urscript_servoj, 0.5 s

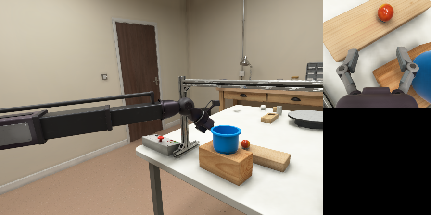R joints 73 193 167 -14 -44 3, 307 -946 102, 5 -73 -68, -94 -26 21, 58. Torso joints 645. Camera -421 -752 407, 97 6 -23, 4 -100 -8
servoj([1.2715, 0.193, 0.167, -0.2436, -0.7724, 0.0463])
rq_move(44)
set_torso([0.645])

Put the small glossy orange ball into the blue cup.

servoj([1.2798, 0.229, 0.204, -0.2344, -0.9387, 0.3633])
